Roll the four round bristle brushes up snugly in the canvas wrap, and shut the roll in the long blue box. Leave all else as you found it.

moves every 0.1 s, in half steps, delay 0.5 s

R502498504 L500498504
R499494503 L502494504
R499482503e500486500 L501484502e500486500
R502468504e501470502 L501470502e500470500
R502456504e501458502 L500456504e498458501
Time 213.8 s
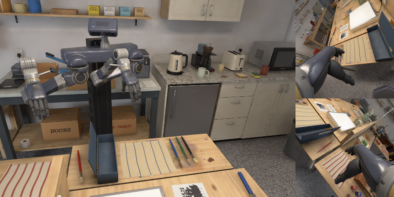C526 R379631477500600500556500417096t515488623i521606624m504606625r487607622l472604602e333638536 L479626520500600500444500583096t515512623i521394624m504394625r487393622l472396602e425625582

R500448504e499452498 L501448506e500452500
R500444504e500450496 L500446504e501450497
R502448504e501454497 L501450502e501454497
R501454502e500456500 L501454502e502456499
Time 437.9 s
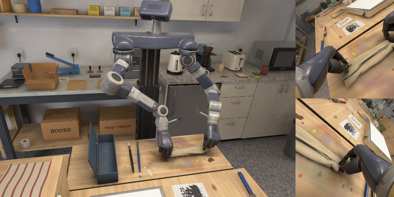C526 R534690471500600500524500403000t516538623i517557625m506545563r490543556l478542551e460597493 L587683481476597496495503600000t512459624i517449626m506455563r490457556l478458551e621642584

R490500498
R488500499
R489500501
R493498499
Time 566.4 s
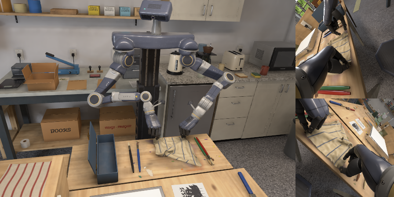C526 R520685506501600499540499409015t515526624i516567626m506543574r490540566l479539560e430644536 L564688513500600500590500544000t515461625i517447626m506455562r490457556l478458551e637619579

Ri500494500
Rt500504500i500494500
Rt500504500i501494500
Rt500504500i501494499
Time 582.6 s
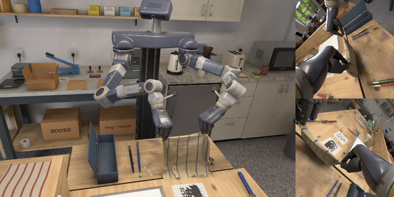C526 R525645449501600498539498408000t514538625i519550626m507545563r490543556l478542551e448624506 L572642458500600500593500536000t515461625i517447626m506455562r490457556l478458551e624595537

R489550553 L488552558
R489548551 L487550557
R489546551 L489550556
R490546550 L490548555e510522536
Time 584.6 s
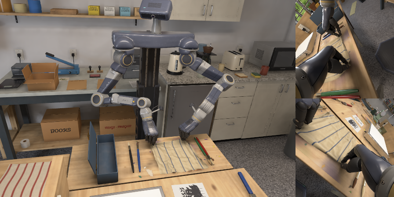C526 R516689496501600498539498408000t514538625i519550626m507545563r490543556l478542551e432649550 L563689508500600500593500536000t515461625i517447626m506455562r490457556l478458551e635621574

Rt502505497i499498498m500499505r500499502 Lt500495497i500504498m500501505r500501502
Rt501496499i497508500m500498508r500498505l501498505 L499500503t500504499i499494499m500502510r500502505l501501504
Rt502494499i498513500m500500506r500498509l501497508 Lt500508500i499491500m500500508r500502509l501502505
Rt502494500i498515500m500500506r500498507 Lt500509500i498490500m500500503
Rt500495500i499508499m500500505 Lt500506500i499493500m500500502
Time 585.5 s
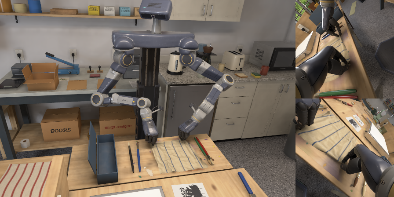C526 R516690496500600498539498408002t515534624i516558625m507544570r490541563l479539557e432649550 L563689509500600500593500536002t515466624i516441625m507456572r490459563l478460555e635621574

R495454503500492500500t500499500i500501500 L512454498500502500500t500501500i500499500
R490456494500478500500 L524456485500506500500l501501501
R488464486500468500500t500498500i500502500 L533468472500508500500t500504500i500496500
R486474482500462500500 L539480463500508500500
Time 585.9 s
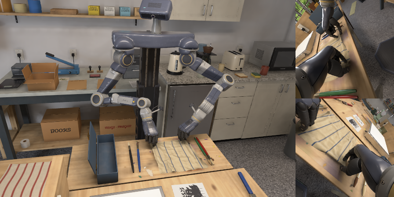C526 R516690496500600498539498408007t515531624i515563625m507543574r490540566l479539559e432649550 L563689509500600500593500536008t515469624i515437625m507456573r490459566l478460558e635621574

R485482481500460500500t500497500i500503500 L542486460500508500500t500506500i500494500
R485484481502460499500i499502500 L544488459500510500500t500504500
R486484482502460499500t500497500i499503500 L543488462500510500500t500505500i499494500e497486468
R486486482500462500500 L543488462500510500500
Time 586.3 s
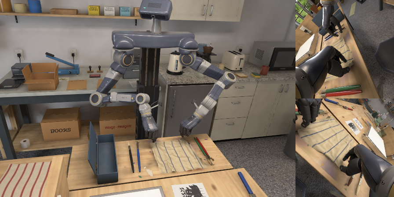C526 R515682496500600498546498411008t515530624i516563625m507544575r490540566l479539559e430647547 L566681507500600500594500534008t515470625i515437626m507456574r490459566l478460559e637617574

R485486481500462500500t500497500i500503500 L542488460500510500500t501506500i500495500
R485484481500460500500 L542488460500510500500t500504500
R485484481500460500500t500497500i500503500 L533490469499508498500
R486484482500460500500 L516494487i500499500
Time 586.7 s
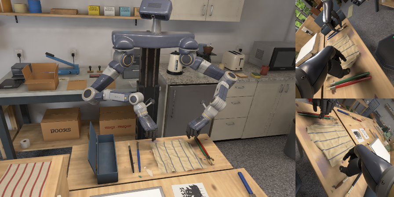C526 R512677491500600499570499428012t515528624i516566625m507544575r490540566l479539559e421637539 L575678498500600500596500528016t515475625i515431626m507456575r490459566l479461559e637615570

R486484482502460499500t500497500i500503500
R487484484502460499500
R486484482500462500500t500496500i500504500
R486484482500460500500
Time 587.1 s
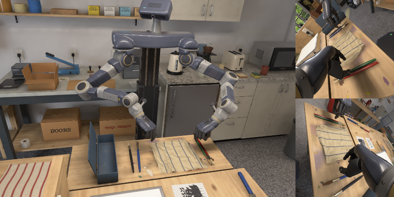C526 R509674487500600499588500452016t515525624i515569625m507544575r490540566l479539559e415625531 L585675489499600500598501520024t515480624i515426626m507456574r490459566l479461559e635613563

R491488487500468500500i500502500
R495494494
R498498501
R499498503500500500500 L499498503
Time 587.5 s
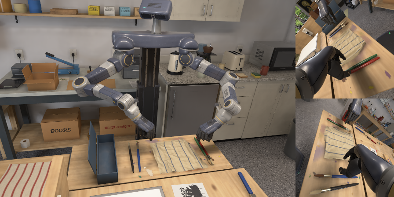C526 R506671482500600500598500480020t515522624i515572625m507544575r490540566l479539559e414617525 L587675487500600500598500518026t515481624i515425626m507456574r490459566l479461559e635612561

hold
hold
R488512495500496500500t500497500i500503500 L503526501
R477522487500494500500t500496500i500504500 L507550501500502500500t500499500i500501500
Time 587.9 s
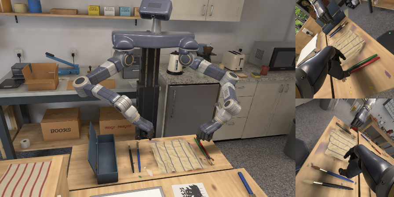C526 R504668479500600500600500501025t515519624i515574625m507544575r490540566l479539559e416616522 L587675487500600500598500518026t515481624i515425626m507456574r490459566l479461559e635612561

R472526485500494500500t500495500i500505500 L505556502e486522491
R472526485500492500500 L504552500500502500500e486518491
R473526487500492500500t500494500i500505500 L503544501e486518491
R475524486500492500500t500496500i500503500 L499532503t500496500i500505500
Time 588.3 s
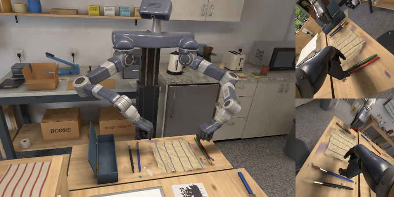C526 R504668479500600500600500502025t515519624i515574625m507544575r490540566l479539559e416616522 L587675487500600500598500518026t515481624i515425626m507456574r490459566l479461559e635613561

R473526487498494501500t501494500i500506500 L499516503t500495500
R475530486500494500500t501497500i500503500 Lt500495500i500506500
R481538490500494500500t500496500i500505500e511510494 Lt500495500i500506500
R490546494e512512496 Lt500495500i500506500
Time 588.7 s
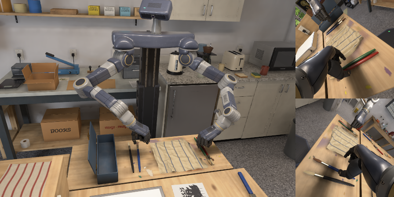C526 R499674476500600500600500507032t515515624i515579625m507544575r490540566l479539559e416618523 L588686487500600500598500517025t515481624i515426626m507456574r490459566l479461559e632617560

R495546498i500502500 Lt500495500i500507500
R498538501 Lt500499500i500503500
R499520503 Lt500496499i500507498m500500499
Lt501491498i502511497m500500497r500500497l500500498
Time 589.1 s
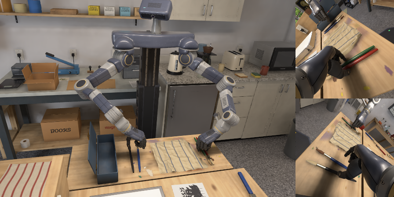C526 R492681472501600500599499512040t515509624i515585625m507544575r490540566l479539559e418621523 L588690487500600500599500517018t515476625i515430626m507456574r490459566l479461559e631619560

Lt501488497i502513496l501500497
R501498502t500503500i500497500 Lm500500497
Rt500506500i500495500m500500499 Lt501487497i502513497m500500497r500500497l501499497
Rt500502500i500497500m499500500 Lm500500497
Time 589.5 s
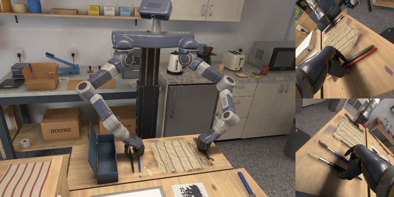C526 R491689471501600500599499513044t515507624i515587625m507544575r490540566l479539559e420624524 L588690487500600500599500517014t515473625i515433626m507456574r490459566l479461559e631619560

Rt500504500i500496500m500500499 Lm500500497r500500497l500500498
Rt500502500i500498500m499500500 Lm500500497r500499497l500500498
Rt500504500i500496500m500500499 Lm500500497l500500498
Rt500502500i500497500m500500501 Li501512496m500500497r500499497l500499498
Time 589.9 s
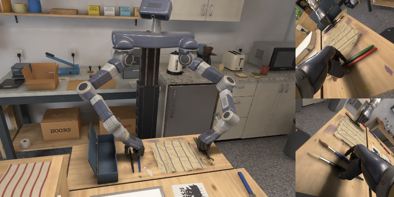C526 R492690471500600500599500513042t515508624i515586625m507544575r490540566l479539559e420624524 L588690487500600500599500517013t515473625i515435625m507456571r490459563l479461557e631619560

Rt500502500i500497500m501500500 Lm500500497r500499497l500499498
Rt501507500i501493500m500500498r500500498l500501499 Lm500500497
Rt501501500i500498500m499500500r499500500l500500501 Lm500499498l500499499
Rt501506500i501494500m500500499r500500499l500500499 Lr500499499l500499499
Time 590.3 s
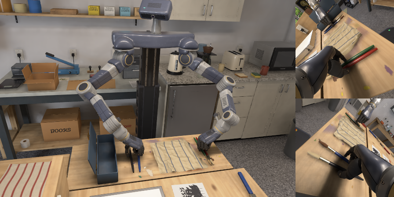C526 R492690471500600500599500513036t515511624i515582625m506544574r490540566l479539559e420624524 L588690487500600500598500517013t515473625i516435626m507456568r490459560l479460554e631619560

Rt500500501i500499500m500500501r500500501l500500501 Li502512497
Rt500505500i500494499m501500500r500500499l501500499
Rt499502500i499499500m500500501r500500501l501500501
Rt500503500i500497500
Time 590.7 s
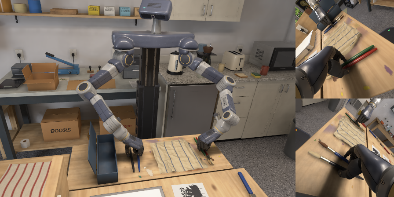C526 R492690471500600500599500513029t515516624i516576625m506544573r490540565l479539559e420624524 L588690487500600500599500517013t515473625i515435625m507456564r490458556l478459552e631619560

Rt500507499i500494499m500500499r500500499l500500499
Rt500502500i500498500m500500501r500501500l499500500
R499502503t500499500i500502500r500500501l500500501
Rt500502501i500499501m500500501r500500501l500500501
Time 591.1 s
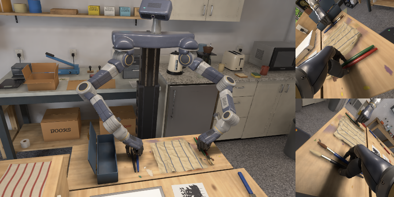C526 R492690471500600500599500513024t515519625i516572625m506544573r490540565l479539559e420624524 L588690487500600500599500517013t515473625i515435625m507455563r490457556l478458551e631619560

Rt500504500i500496500
R500500500t500505500i500496500
Rt500507500i500495500
Ri500496500
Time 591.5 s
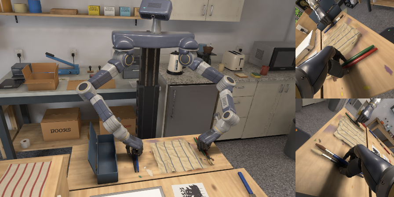C526 R492690471500600500599500513018t515524624i515569625m506543574r490540565l478539559e420624524 L588690487500600500599500517013t515473625i515435625m507455563r490457556l478458551e631619560

Rt500502500i500499500
Rt500506498i500495498m500500499r500500499l501500499
Rt500510497i501491497m500500497r500500497l501500497
Rt500513496i501489497
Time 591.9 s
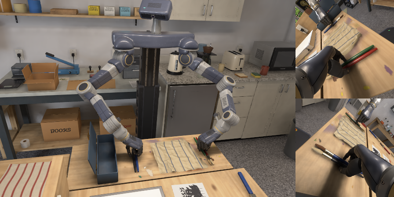C526 R492690471500600500599500513016t515525625i516567625m506543574r490540566l478539560e420624524 L588690487500600500599500517013t515473625i515435625m507455563r490457556l478458551e631619560

Rm500500497r500500497l501500497
Rt501512497m500500497r500500497l501500497
R499500503i502489497m500500497
Rm500500497r500500497l500500498
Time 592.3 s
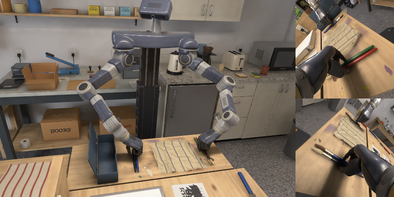C526 R492690471500600500599500513013t515526625i515566625m506543574r490540566l479539559e420624524 L588690487500600500599500517013t515473625i515435625m507455563r490457556l478458551e631619560

Rm500500497r500500497l500500498
Ri501489497m500500497l500500498
hold
Rm500500497r500501498l500501499
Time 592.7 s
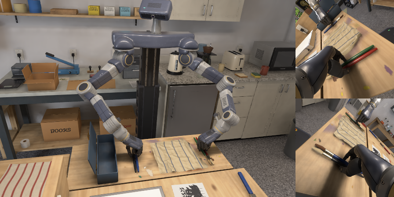C526 R492691471500600500599500513012t515527624i515566625m507544570r490540562l479539555e420624524 L588690487500600500599500517013t515473625i515435625m507455563r490457556l478458551e631619560

hold
R501498502
R501488502m500501499r499501499l500501499 L499488503
R501476502 L498474501
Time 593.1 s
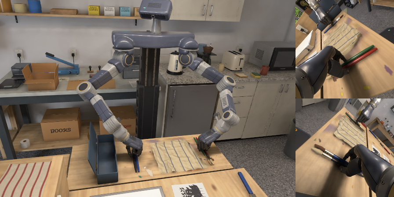C526 R492691471500600500599500513012t515527624i516566625m507544566r490540559l479539553e420624524 L588690487500600500599500517013t515473625i515435625m507455563r490457556l478458551e631619560

R503460501m500501499r500501499l500501499 L490456498t501487496
R510452502500498500500r500501499l500501499 L476446497
R525460500500496500500r500502499e507478474 L450460490e499480476
R539474497500494500500 L421484483e484492461
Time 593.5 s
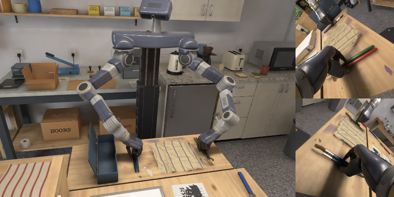C526 R492690471500600500599500513012t515527624i515566625m507544564r490541557l479540552e420624524 L588690487500600500599500517013t515473625i515435626m507455563r490457556l478458551e631619560

R547482495500494500500 L407496479500498500500e475498452
R546486496500494500500 L406498480e470500452
R529492499 L408496480e467500450
L407496483e462500450
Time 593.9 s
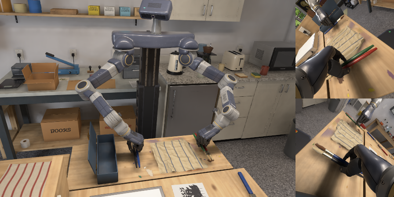C526 R493682471500600500599500514013t515527624i515566625m507545563r490542556l478542551e419621523 L585681486500600500598500517013t515473624i515434626m507455563r490457556l478458551e633616560

L407496483e458502450
L414496482498498501500e456500451
L447498489
L483498498t501488497
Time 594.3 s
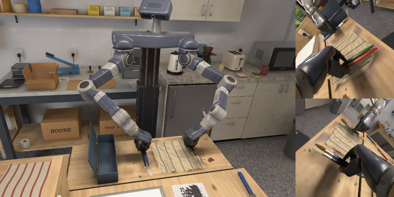C526 R503679470500600500598500519013t515527624i515566625m507545563r490543556l478542551e424618516 L562680481500600501598500518013t515473624i515434626m507455563r490457556l478458551e626615547

R502498504
hold
hold
hold
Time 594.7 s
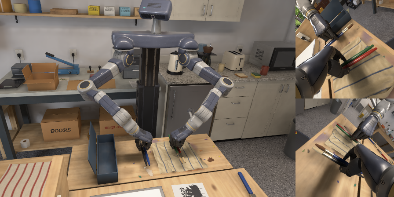C526 R503678470500600500598500519013t515527624i515566625m507545563r490543556l478542551e424618516 L546680477500600500598500519013t515472624i515434626m507455563r490457556l478458551e619615539

hold
L502498504
hold
hold
